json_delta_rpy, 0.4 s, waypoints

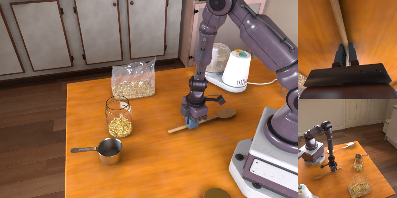R 292 -73 17, 0 0 -100, -81 59 0, 11. Camera 84 583 664, 41 -67 -62, -86 -52 0

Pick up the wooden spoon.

{"arm": {"position": {"x": 13.8, "y": 13.3, "z": 48.1}, "rotation": {"roll": 3.4, "pitch": -4.0, "yaw": 2.9}, "grip": 0.00}}
